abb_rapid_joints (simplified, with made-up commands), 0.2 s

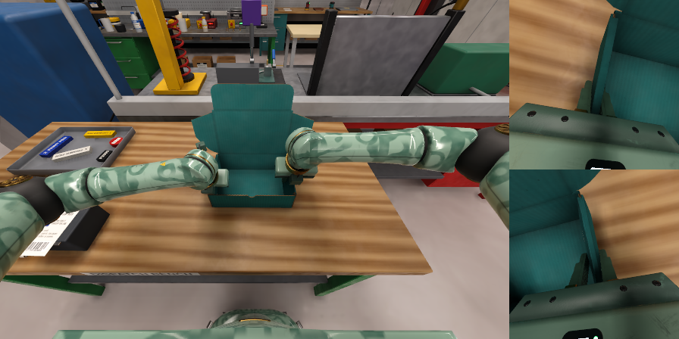R joints 92 31 -102 107 87 -88 108, 507 -113 47, 33 0 -94, -1 -100 -1, 21. L joints 72 36 -85 113 69 -101 109, 506 134 28, 49 2 -87, 0 -100 -3, 11. Torso joints 322. Base. Head 0 48. Camera 149 1 496, 67 0 -75, 0 -100 0
T_ROB_R: MoveAbsJ [92.2,31.5,-101.6,106.9,87.5,-87.9,108.0], v10, fine, tool0;
T_ROB_R: g_MoveTo 21.0;
T_ROB_L: MoveAbsJ [71.9,36.0,-84.9,113.2,69.1,-100.9,109.2], v10, fine, tool0;
T_ROB_L: g_MoveTo 10.8;
Set_torso [322.0];
Set_base [0.0,0.0,0.0];
Set_head [0.0,48.3];

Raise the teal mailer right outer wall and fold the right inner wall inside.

T_ROB_R: MoveAbsJ [90.6,31.8,-104.2,111.3,75.3,-89.8,116.1], v100, fine, tool0;
T_ROB_R: g_MoveTo 20.1;
T_ROB_L: MoveAbsJ [71.2,35.8,-85.4,112.9,67.3,-100.4,109.3], v20, fine, tool0;
T_ROB_L: g_MoveTo 9.4;
Set_base [0.1,-0.2,0.0];
